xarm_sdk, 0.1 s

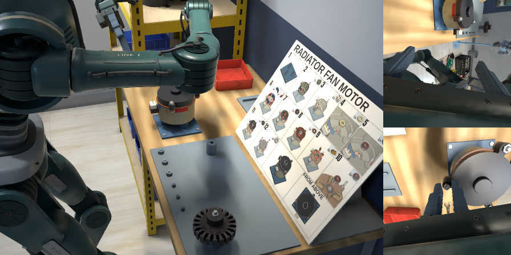R 456 30 124, 0 0 -100, -99 -16 0, 17. L 289 247 178, 19 -79 -59, -24 -62 75, 110. Base. Camera 139 -965 711, 24 78 -57, 96 -29 1
right.set_servo_cartesian([455.6, 30.0, 123.6, -180.0, 0.1, -80.9])
right.set_gripper_position(135)
left.set_servo_cartesian([289.4, 246.6, 178.3, 128.2, -17.5, 0.1])
left.set_gripper_position(850)
base.move(0.0, 0.0, 0.0)

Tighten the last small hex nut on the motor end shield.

right.set_servo_cartesian([455.4, 30.1, 123.6, -180.0, 0.1, -81.0])
base.move(-0.1, 0.1, 0.0)
